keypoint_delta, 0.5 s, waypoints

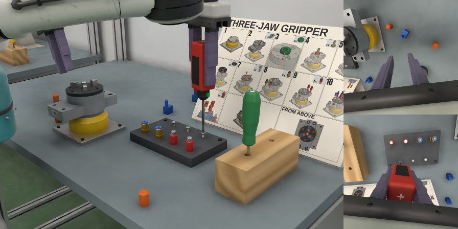R 64 245 842, 0 100 -1, -52 0 85, 42. L -324 285 1119, 24 94 -24, -66 35 67, 36. Base. Camera 414, -1 37 93, 100 3 0

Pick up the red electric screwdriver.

R500503500504500516496500484 L500500500 B500500500
